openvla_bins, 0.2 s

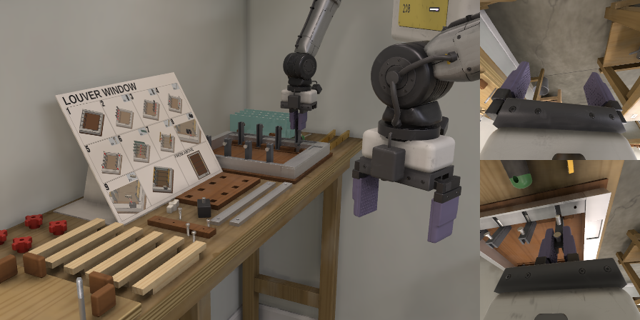R 172 -105 1621, 0 96 28, 89 13 -45, 14. L 197 68 670, 0 96 28, 66 21 -72, 94. Base. Camera 453, 0 -96 -28

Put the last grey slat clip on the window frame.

129 131 129 128 128 128 24 128 128 128 128 128 128 255 128 128 128
